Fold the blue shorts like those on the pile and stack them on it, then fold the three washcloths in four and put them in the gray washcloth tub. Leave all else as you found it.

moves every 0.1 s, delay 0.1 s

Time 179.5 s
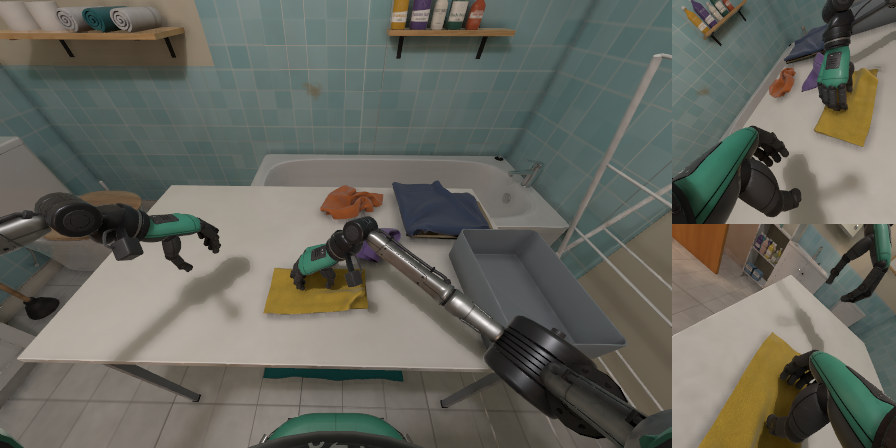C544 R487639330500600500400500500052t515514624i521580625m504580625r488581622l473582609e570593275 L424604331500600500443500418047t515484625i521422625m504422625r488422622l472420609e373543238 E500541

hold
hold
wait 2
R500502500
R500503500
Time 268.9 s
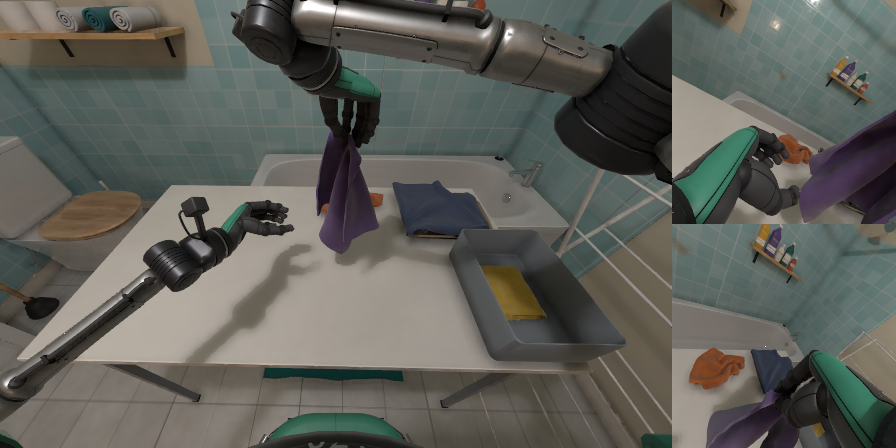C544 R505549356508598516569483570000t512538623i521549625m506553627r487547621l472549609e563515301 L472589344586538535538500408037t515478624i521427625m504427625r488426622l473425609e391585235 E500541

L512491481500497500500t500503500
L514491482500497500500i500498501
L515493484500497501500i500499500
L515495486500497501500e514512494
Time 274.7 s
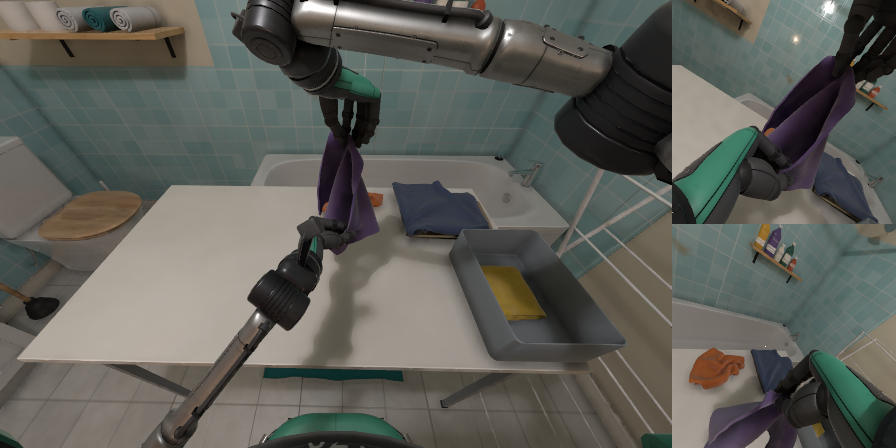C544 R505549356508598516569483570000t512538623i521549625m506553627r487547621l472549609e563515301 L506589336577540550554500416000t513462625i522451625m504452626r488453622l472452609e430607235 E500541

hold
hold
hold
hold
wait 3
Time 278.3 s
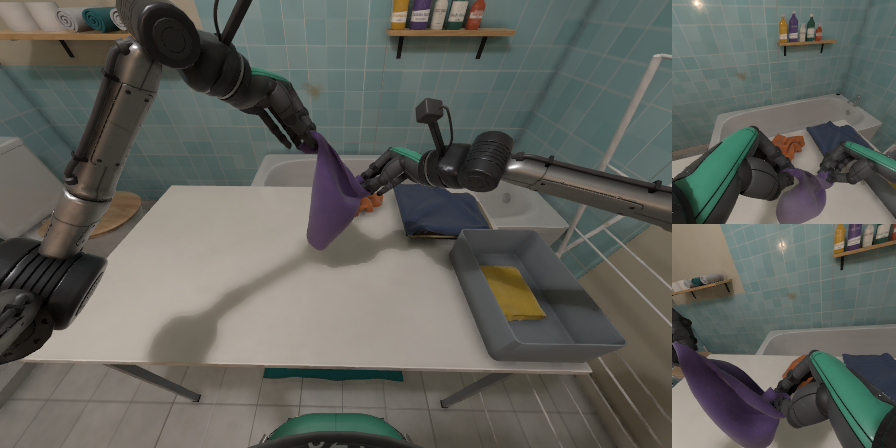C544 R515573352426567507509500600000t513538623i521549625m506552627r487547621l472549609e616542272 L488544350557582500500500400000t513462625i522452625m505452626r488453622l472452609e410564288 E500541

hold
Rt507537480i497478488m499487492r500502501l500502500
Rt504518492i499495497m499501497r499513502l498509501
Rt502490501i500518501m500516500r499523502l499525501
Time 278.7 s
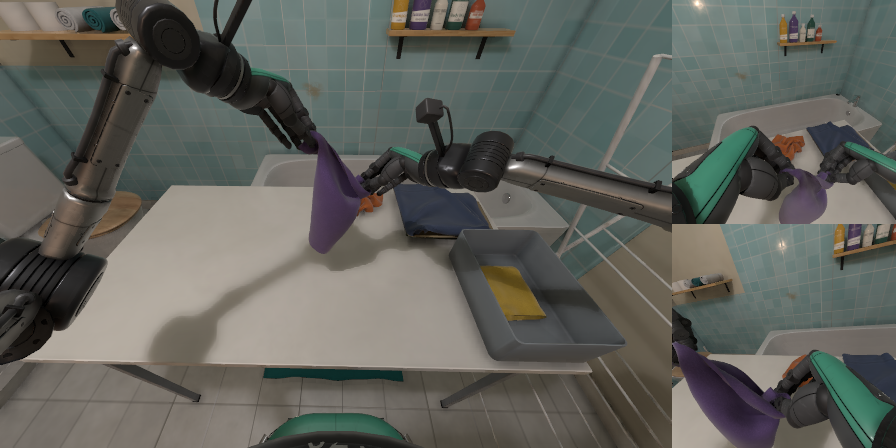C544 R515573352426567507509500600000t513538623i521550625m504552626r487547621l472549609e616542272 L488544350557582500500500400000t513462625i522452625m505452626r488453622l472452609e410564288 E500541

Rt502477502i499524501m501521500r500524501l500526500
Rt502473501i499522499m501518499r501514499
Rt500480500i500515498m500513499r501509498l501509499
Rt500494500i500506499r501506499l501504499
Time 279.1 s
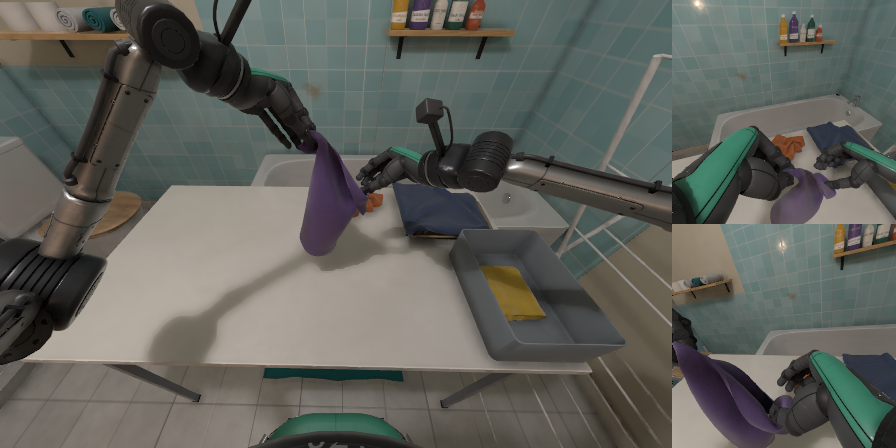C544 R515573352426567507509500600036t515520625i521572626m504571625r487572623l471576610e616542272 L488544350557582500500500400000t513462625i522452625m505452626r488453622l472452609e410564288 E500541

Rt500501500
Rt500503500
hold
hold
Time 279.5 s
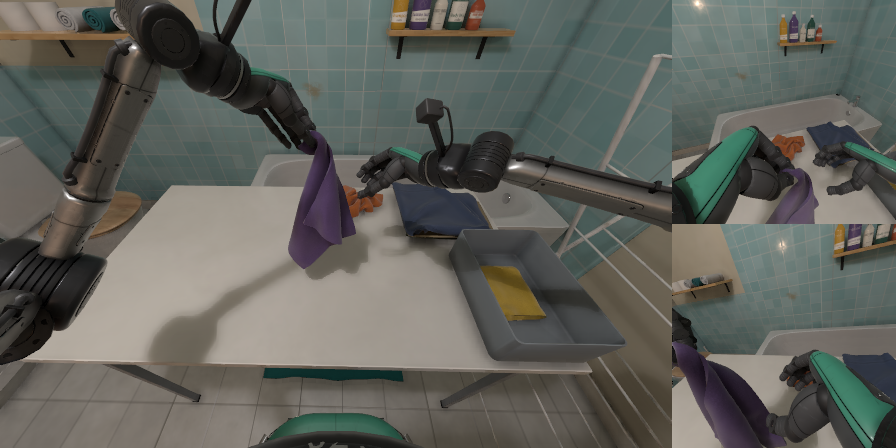C544 R515573352426567507509500600048t516515624i521578625m504578625r488578622l472580609e616542272 L488544350557582500500500400000t513462625i522452625m505452626r488453622l472452609e410564288 E500541

hold
hold
hold
hold
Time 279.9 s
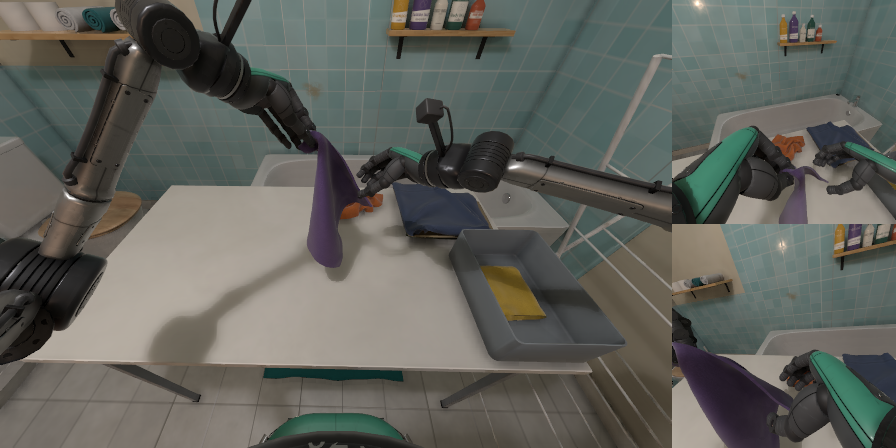C544 R515573352426567507509500600048t515515624i521578625m504578625r488578622l472580609e616542272 L488544350557582500500500400000t513462625i522452625m505452626r488453622l472452609e410564288 E500541

hold
R506501498500501501500t500503500i500497500m500497500r500498500l500498500
R513503497500502503500t500508500i500496500m500499500
R521506497501503505500t500502500i500498500m500499500
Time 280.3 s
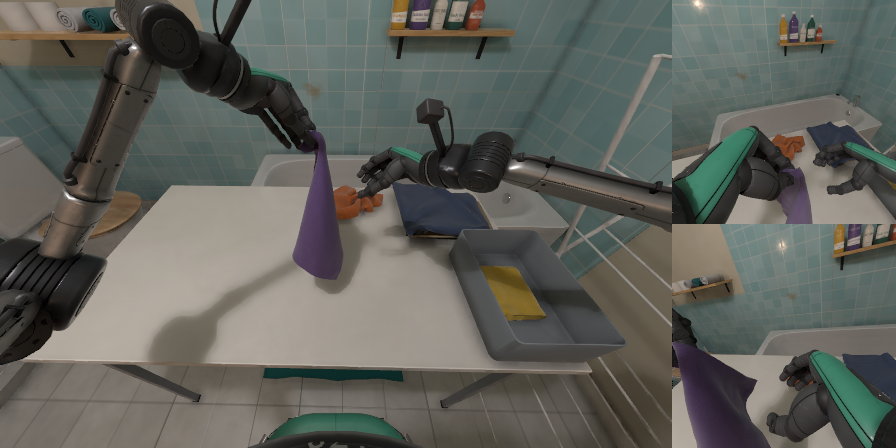C544 R516573352426566507510500600047t515516624i521577625m504577625r488578622l472580609e617542271 L488544350557582500500500400000t513462625i522452625m505452626r488453622l472452609e410564288 E500541

R526509496501503506500t500507499i500496500m500498500 L501500499
R525512495501504506500t499498500i501500500m500499500
R520514494500504506500i500501500
R514516495500504507500
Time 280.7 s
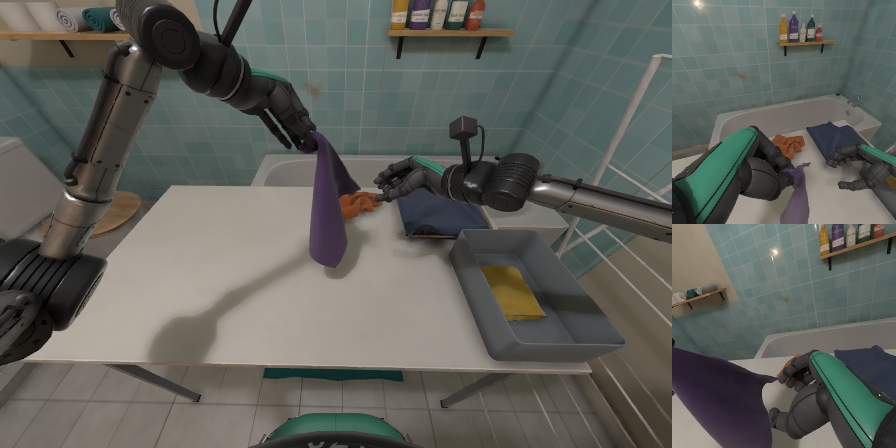C544 R527577350420559513516500599039t515521624i521574625m504575625r488576622l472578609e623543260 L488544350557582500500500400000t513462625i522452625m505452626r488453622l472452609e410564288 E500541

R510517495501504506500
R508520494502504506500
R507522494502504506500
R506525494501503506500
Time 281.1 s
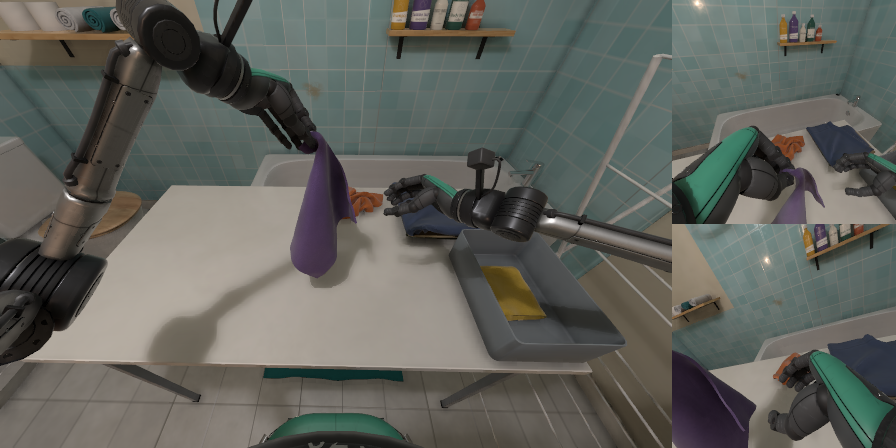C544 R531585348416551518521500598042t515519624i521575625m504575625r488576622l472578609e624548255 L488544350557582500500500400000t513462625i522452625m505452626r488453622l472452609e410564288 E500541

R505527495501503506500
R504524496501503505500
R502518497501503503500
R501509499
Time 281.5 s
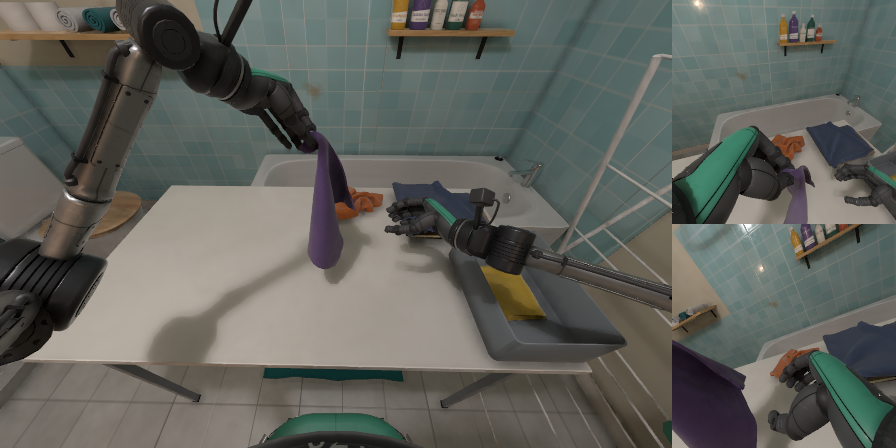C544 R532594346414545522525500597042t515519624i521575625m504575625r488576622l472578609e624553252 L488544350557582500500500400000t513462625i522452625m505452626r488453622l472452609e410564288 E500541

hold
hold
hold
hold
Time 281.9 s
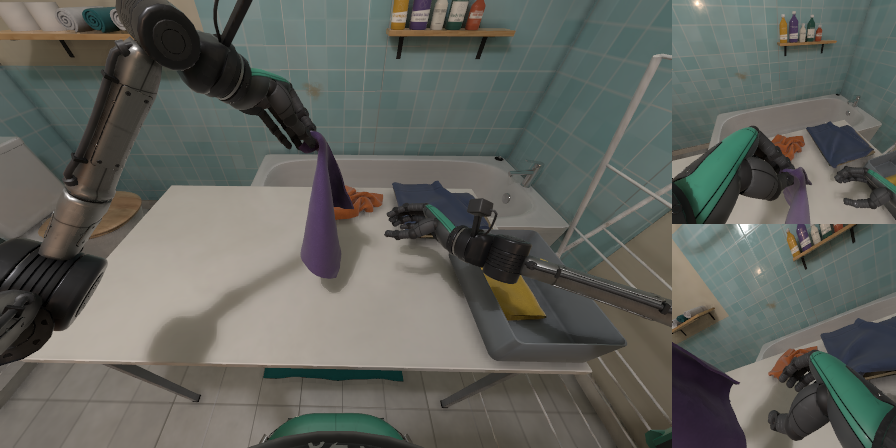C544 R533597345413544523526500597042t515519624i521575625m504575625r488576622l472578609e623556251 L488544350557582500500500400000t513462625i522452625m505452626r488453622l472452609e410564288 E500541

hold
hold
hold
hold
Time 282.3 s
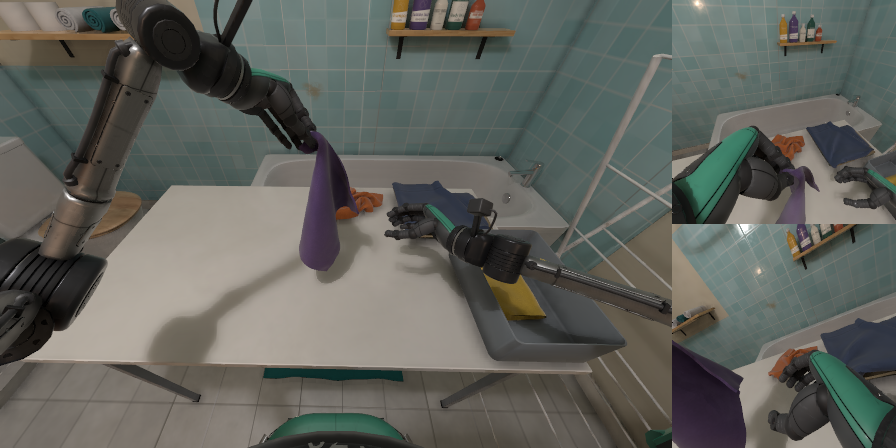C544 R533597345413544523526500597042t515519624i521575625m504575625r488576622l472578609e623556251 L488544350557582500500500400000t513462625i522452625m505452626r488453622l472452609e410564288 E500541

hold
hold
hold
hold
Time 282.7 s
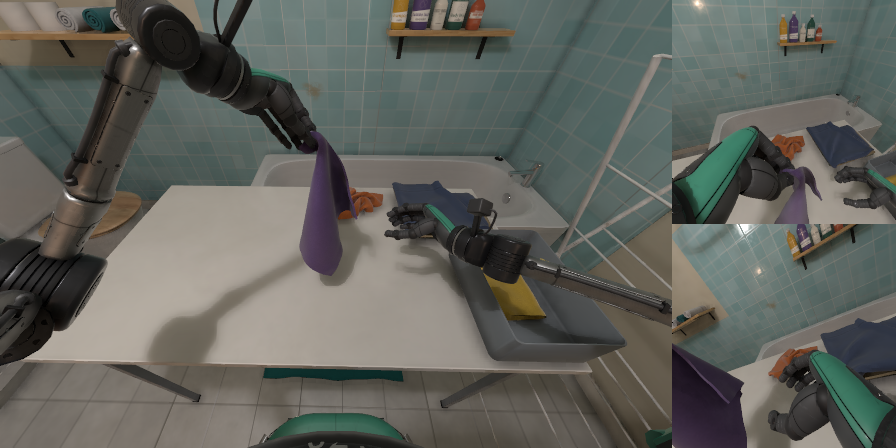C544 R533597345413544523526500597042t515519624i521575625m504575625r488576622l472578609e623556251 L488544350557582500500500400000t513462625i522452625m505452626r488453622l472452609e410564288 E500541

hold
hold
hold
hold
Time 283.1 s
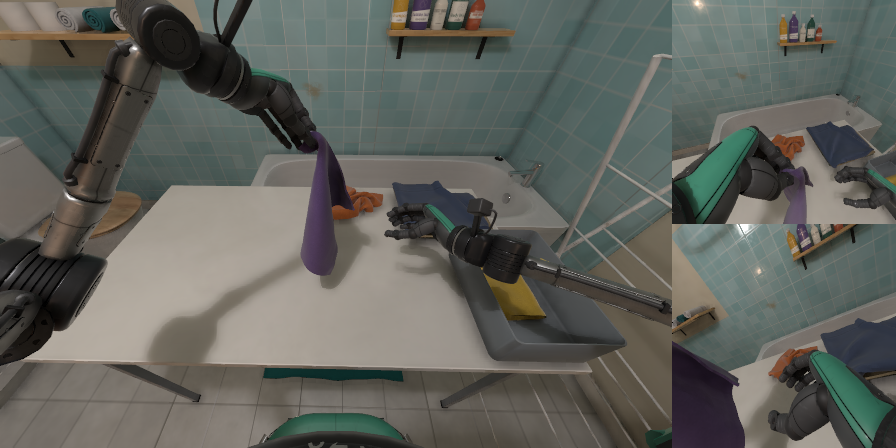C544 R533597345414544523526500597042t515519624i521575625m504575625r488576622l472578609e623556251 L488544350557582500500500400000t513462625i522452625m505452626r488453622l472452609e410564288 E500541

hold
hold
hold
hold
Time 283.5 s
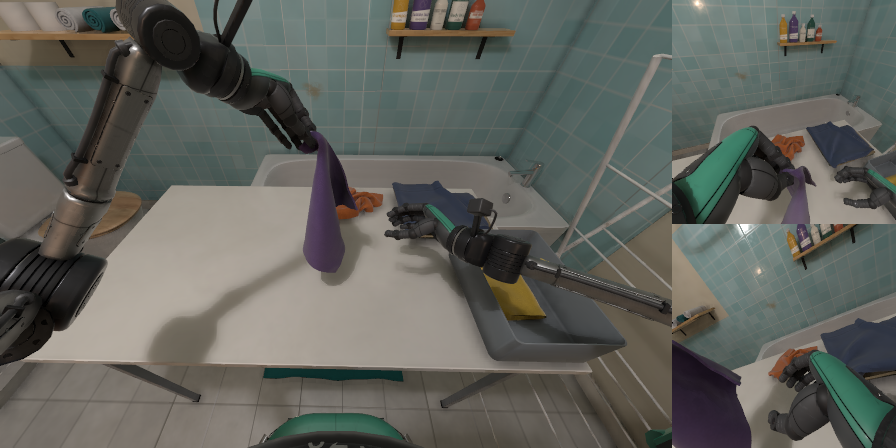C544 R533597345414544523526500597042t515519624i521575625m504575625r488576622l472578609e623556251 L488544350557582500500500400000t513462625i522452625m505452626r488453622l472452609e410564288 E500541

hold
hold
hold
hold
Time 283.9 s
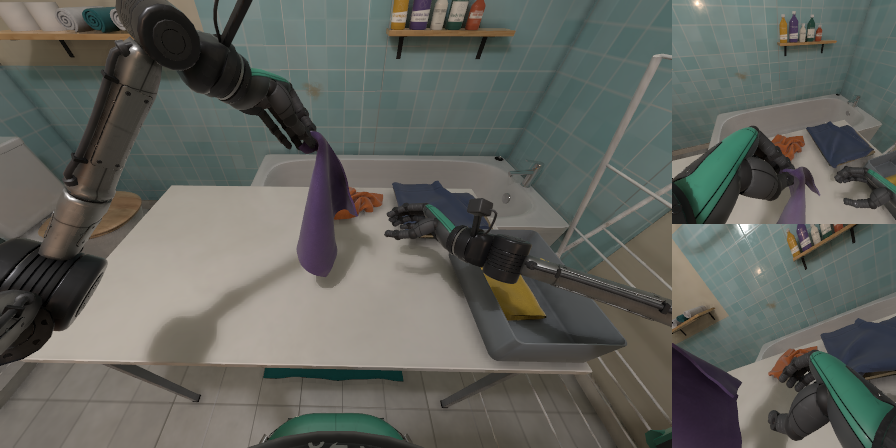C544 R533597345414544523526500597042t515519624i521575625m504575625r488576622l472578609e623556251 L488544350557582500500500400000t513462625i522452625m505452626r488453622l472452609e410564288 E500541

hold
hold
hold
hold
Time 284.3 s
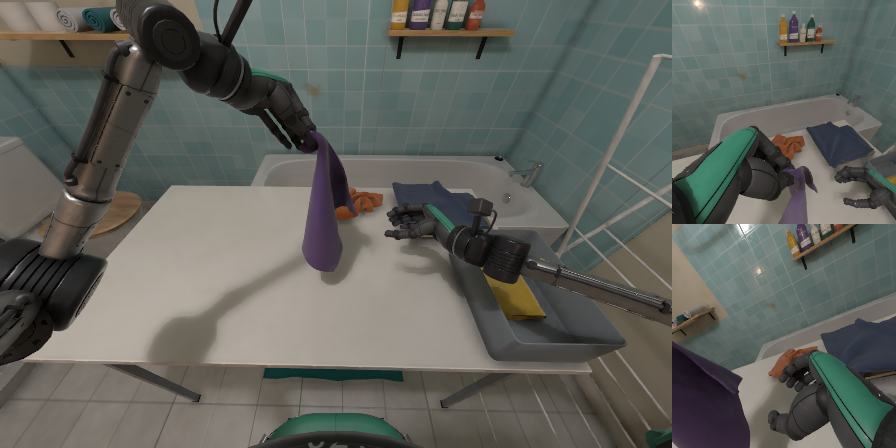C544 R533597345414544523526500597042t515519624i521575625m504575625r488576622l472578609e623556251 L488544350557582500500500400000t513462625i522452625m505452626r488453622l472452609e410564288 E500541

hold
hold
hold
hold
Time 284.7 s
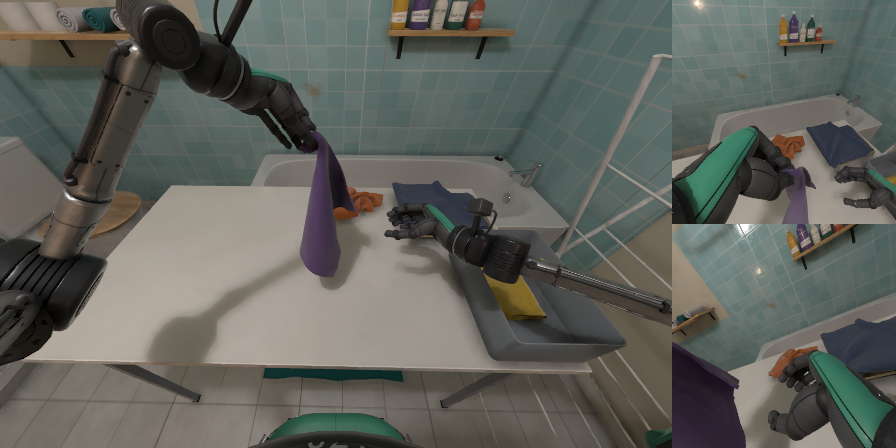C544 R533597345414544523526500597042t515519624i521575625m504575625r488576622l472578609e623556251 L488544350557582500500500400000t513462625i522452625m505452626r488453622l472452609e410564288 E500541

hold
hold
hold
hold
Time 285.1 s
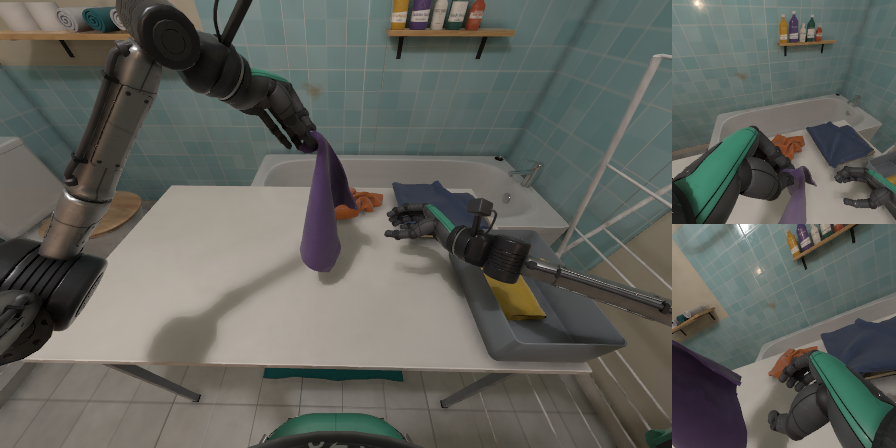C544 R533597345414544523526500597042t515519624i521575625m504575625r488576622l472578609e623556251 L488544350557582500500500400000t513462625i522452625m505452626r488453622l472452609e410564288 E500541

hold
hold
hold
hold
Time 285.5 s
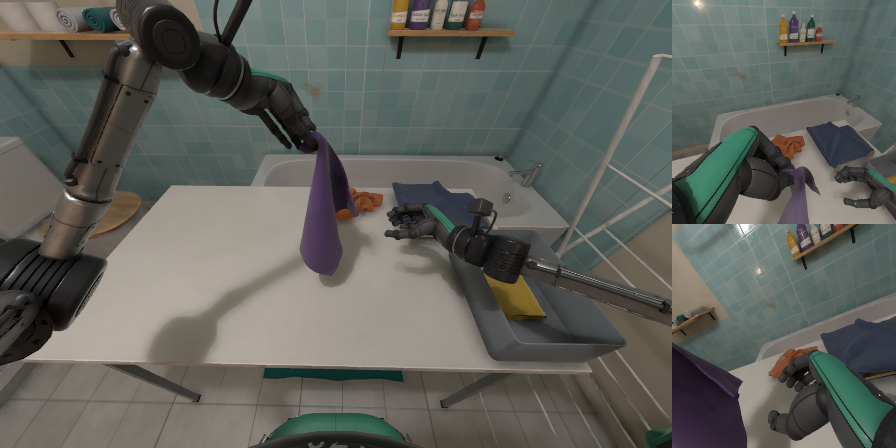C544 R533597345414544523526500597042t515519624i521575625m504575625r488576622l472578609e623556251 L488544350557582500500500400000t513462625i522452625m505452626r488453622l472452609e410564288 E500541

hold
hold
hold
hold
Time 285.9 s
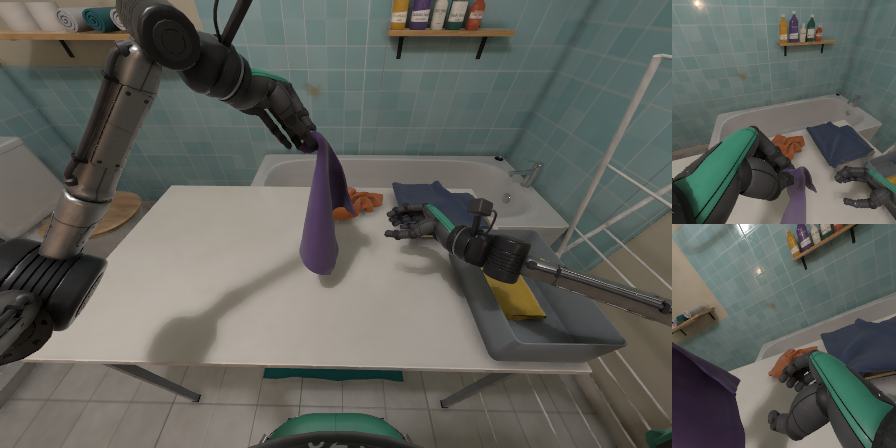C544 R533597345414544523526500597042t515519624i521575625m504575625r488576622l472578609e623556251 L488544350557582500500500400000t513462625i522452625m505452626r488453622l472452609e410564288 E500541

hold
hold
hold
hold
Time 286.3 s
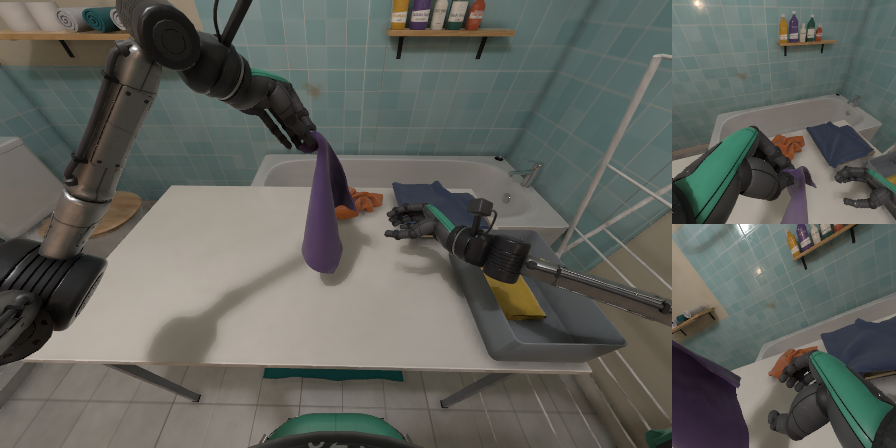C544 R533597345414544523526500597042t515519624i521575625m504575625r488576622l472578609e623556251 L488544350557582500500500400000t513462625i522452625m505452626r488453622l472452609e410564288 E500541

hold
hold
hold
hold
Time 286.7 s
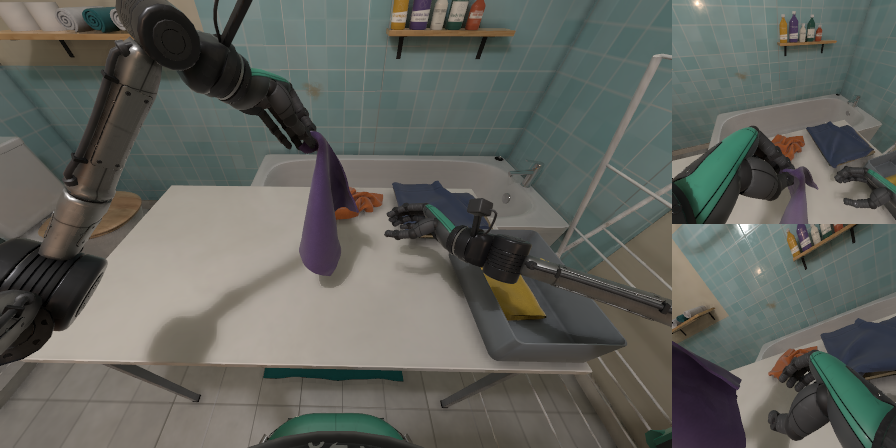C544 R533597345414544523526500597042t515519624i521575625m504575625r488576622l472578609e623556251 L488544350557582500500500400000t513462625i522452625m505452626r488453622l472452609e410564288 E500541

hold
hold
hold
hold
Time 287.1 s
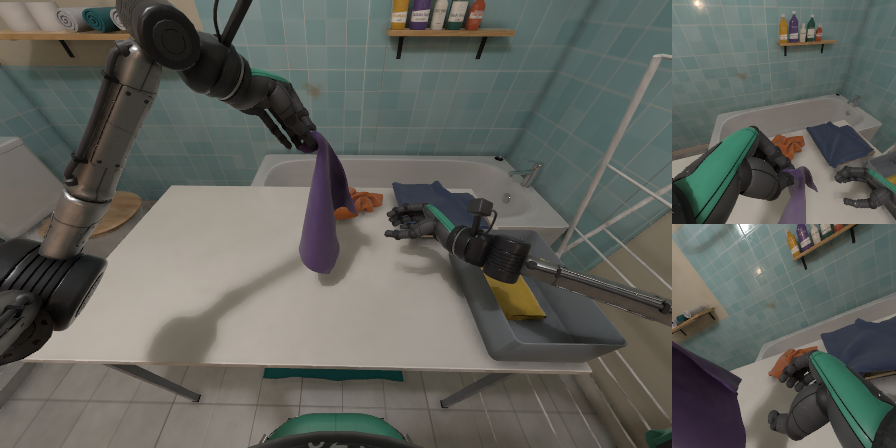C544 R533597345414544523526500597042t515519624i521575625m504575625r488576622l472578609e623556251 L488544350557582500500500400000t513462625i522452625m505452626r488453622l472452609e410564288 E500541

hold
hold
hold
hold
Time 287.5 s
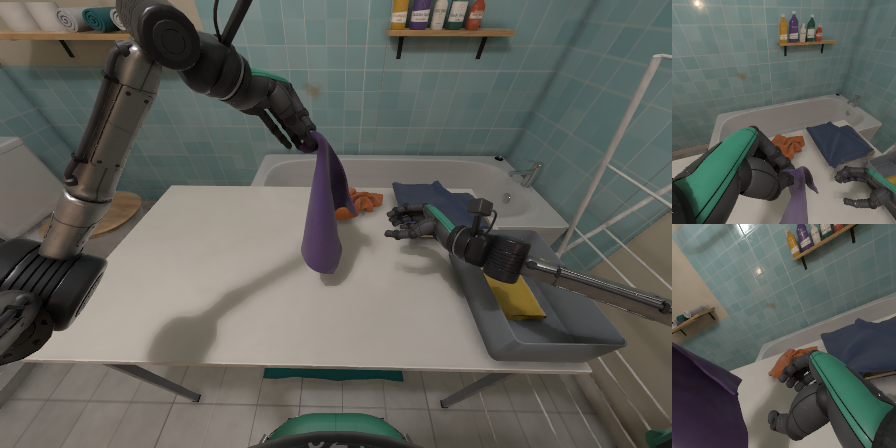C544 R533597345414544523526500597042t515519624i521575625m504575625r488576622l472578609e623556251 L488544350557582500500500400000t513462625i522452625m505452626r488453622l472452609e410564288 E500541

hold
hold
hold
hold
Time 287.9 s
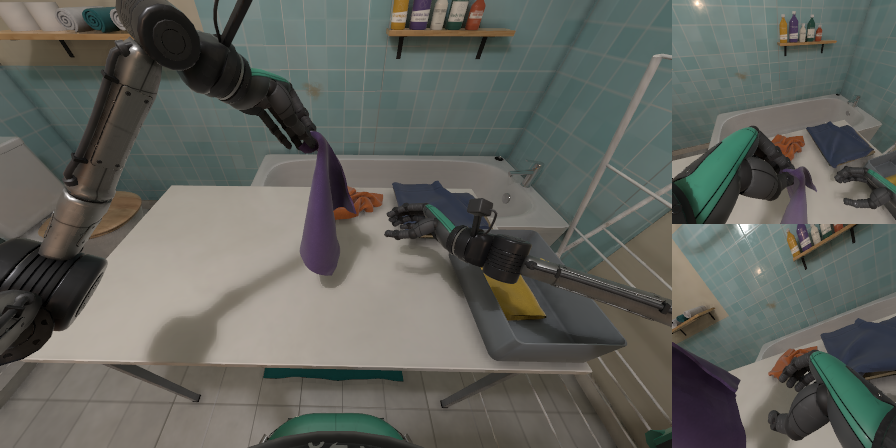C544 R533597345414544523526500597042t515519624i521575625m504575625r488576622l472578609e623556251 L488544350557582500500500400000t513462625i522452625m505452626r488453622l472452609e410564288 E500541

hold
hold
hold
hold
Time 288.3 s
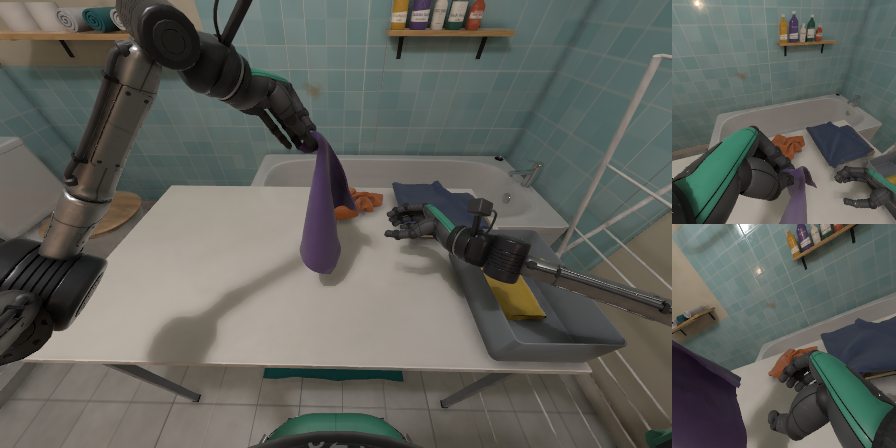C544 R533597345414544523526500597042t515519624i521575625m504575625r488576622l472578609e623556251 L488544350557582500500500400000t513462625i522452625m505452626r488453622l472452609e410564288 E500541

hold
hold
hold
hold
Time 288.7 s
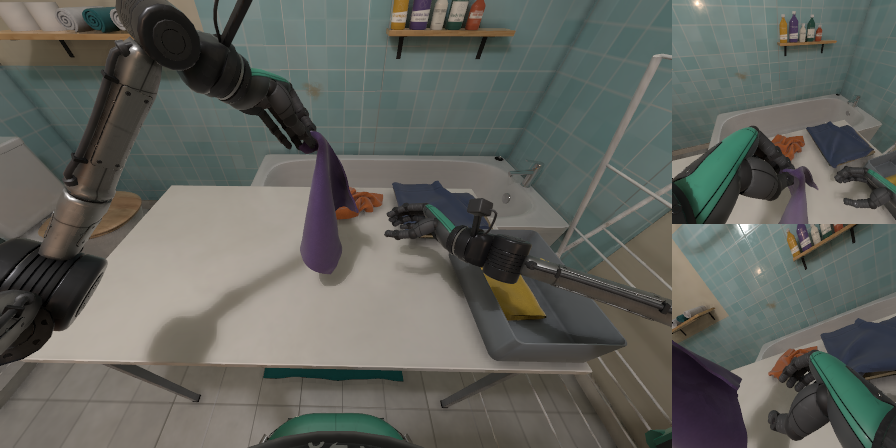C544 R533597345414544523526500597042t515519624i521575625m504575625r488576622l472578609e623556251 L488544350557582500500500400000t513462625i522452625m505452626r488453622l472452609e410564288 E500541

hold
hold
hold
hold
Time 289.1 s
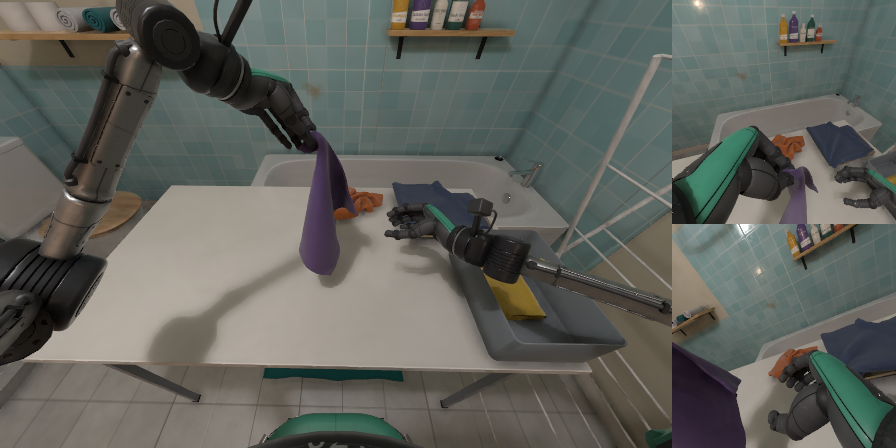C544 R533597345414544523526500597042t515519624i521575625m504575625r488576622l472578609e623556251 L488544350557582500500500400000t513462625i522452625m505452626r488453622l472452609e410564288 E500541

hold
hold
hold
hold
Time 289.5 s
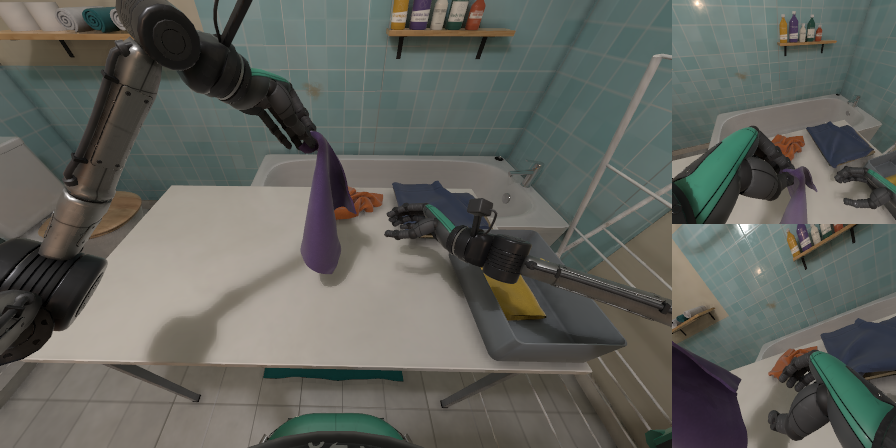C544 R533597345414544523526500597042t515519624i521575625m504575625r488576622l472578609e623556251 L488544350557582500500500400000t513462625i522452625m505452626r488453622l472452609e410564288 E500541

hold
R497496499500502500500t500501500i500499500r500498500l500498500e500498502
R493492498500504500500t500503500
R490487497500507500500t501509499i500495500m500498500
R488485496500509500500t500502500i500499500m500500501
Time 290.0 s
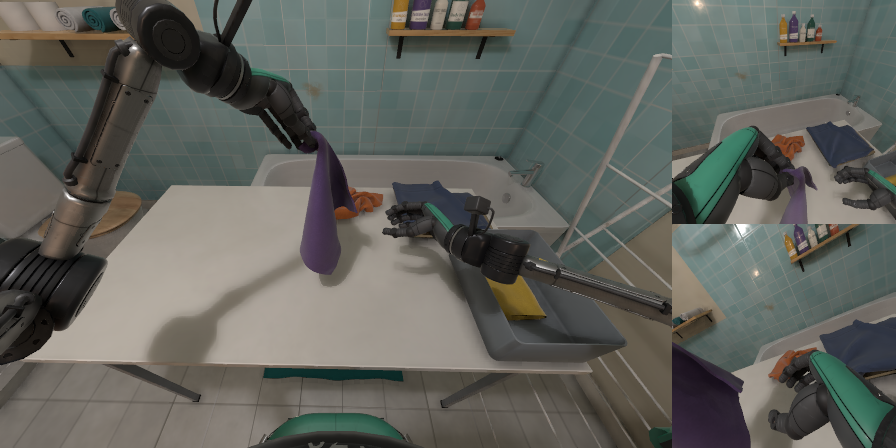C544 R530594345415545528532500595037t515522624i521574625m504575625r488574622l472576609e623556252 L488544350557582500500500400000t513462625i522452625m505452626r488453622l472452609e410564288 E500541

R487485496499510500500t500498500m500499500
R486487496499510500500m500499500
R486489497500509500500
R486492497500509500500
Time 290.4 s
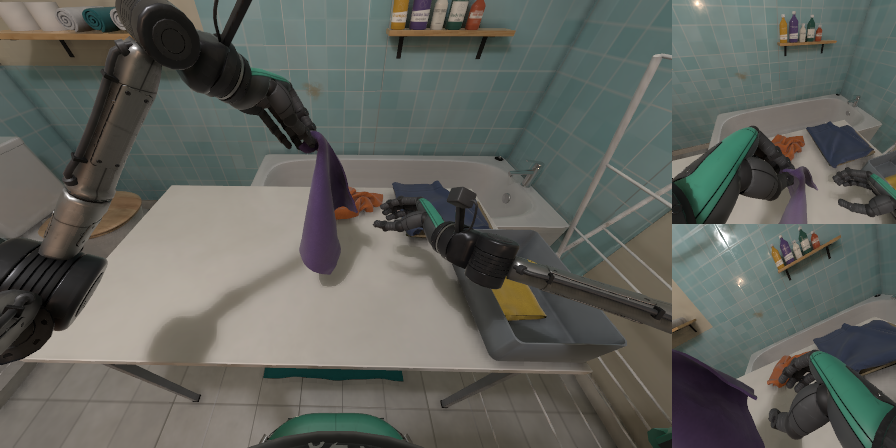C544 R525588344420545540545500589038t515520624i521574625m504574625r488574622l472576609e621560255 L488544350557582500500500400000t513462625i522452625m505452626r488453622l472452609e410564288 E500541

R486494497500509500500
R485496499500509500500
R484498503499509500500e483517519
R484499507499508499500
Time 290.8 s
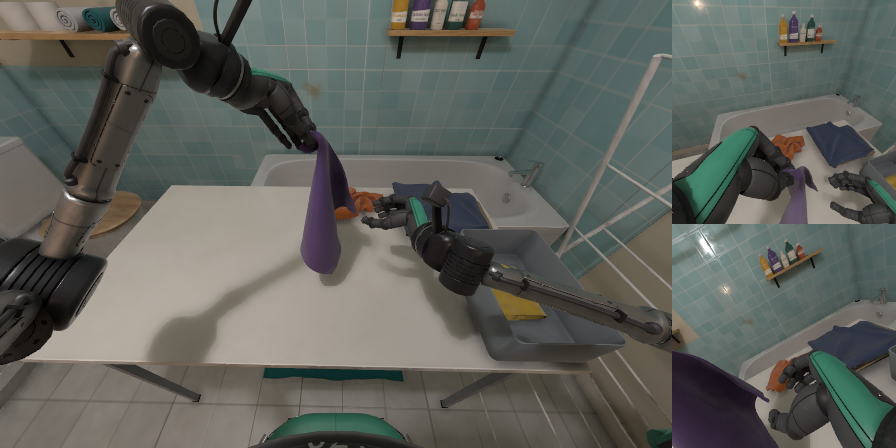C544 R519587344426546550557501582039t515520624i521574625m504573625r488574622l472576609e615567261 L488544349557582500500500400000t513462625i522452625m505452626r488453622l472452609e410564288 E500541

R484499509500506499500
R485501509
R487503510500502500500
R488505510
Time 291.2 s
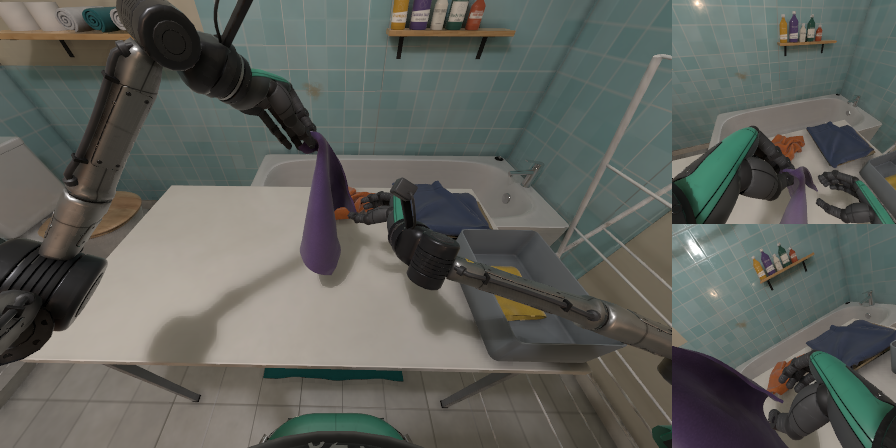C544 R513587349430546554562500579039t515520624i521574625m504573625r488574622l472576609e607573268 L488544350557582500500500400000t513462625i522452625m505452626r488453622l472452609e411564288 E500541

R490505508 L500499500
R493505506
hold
hold
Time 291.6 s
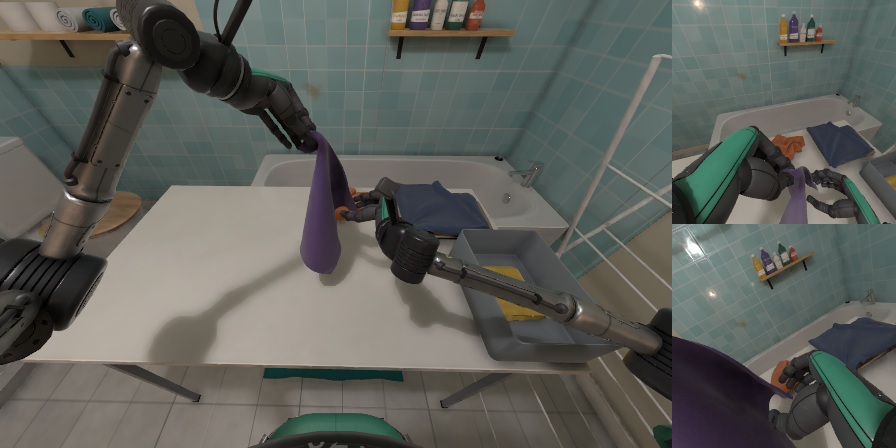C544 R509589351430546555562500579039t515520624i521574625m504573625r488574622l472576609e603575270 L488544350557582500500500400000t513462625i522452625m505452626r488453622l472452609e411564288 E500541

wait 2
R499500501t500502500i500497500m500498500r500496500l500496500
Rt500504500i500495500m500495500r500494500l500494500
R498501501t500504500r500494500l500494500
R498501501t500504500i500495500m500495500r500494500l500495500
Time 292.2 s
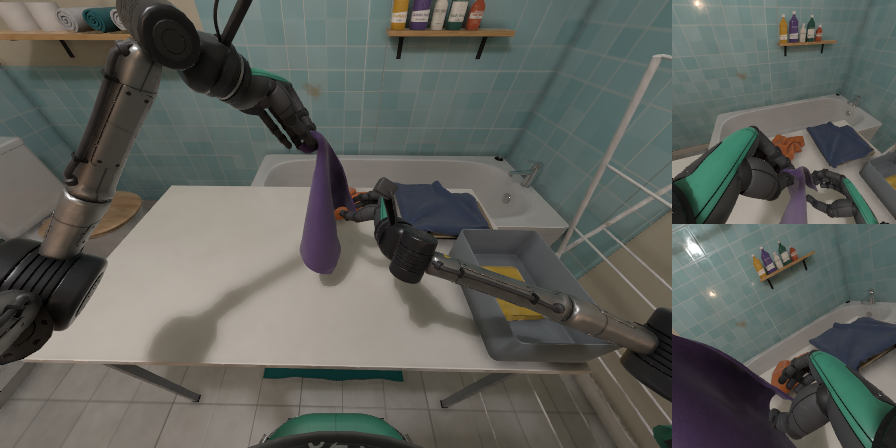C544 R509589352430546555562500579035t515522624i521571625m504571625r488571622l472573609e603575271 L488544350557582500500500400000t513462625i522452625m505452626r488453622l472452609e410564288 E500541

Rt500503500i500495500m500495500r500494500l500495500
Rt500503500i500495500m500495500r500494500l501495500
Rt500504500i500495500m500495500r500494499l501495500
Rt500504500i500495500m500495500r500494499l500495500
